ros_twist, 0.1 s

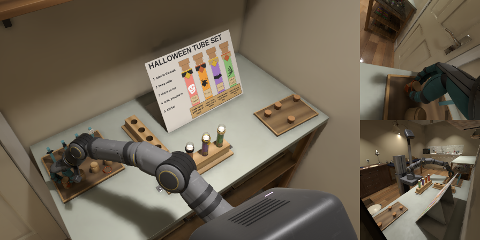R 605 311 48, 0 0 -100, 65 76 0, 26, tips 13 19 104, 21 58 105, 6 58 106. Base. Camera -74 297 960, 55 -38 -74, -57 -82 0

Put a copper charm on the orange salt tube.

twist: {linear: {x: 0.000, y: 0.000, z: 0.057}, angular: {x: 0.00, y: 0.00, z: 0.00}}
gripper: {position: 0.011}
thumb: {thumb_x: 0.000, thumb_y: 0.000, thumb_z: 0.000}
index: {index_x: 0.000, index_y: 0.000, index_z: 0.000}
middle: {middle_x: 0.000, middle_y: 0.000, middle_z: 0.000}
cmd_vel: {linear: {x: 0.000, y: 0.000}, angular: {z: 0.00}}
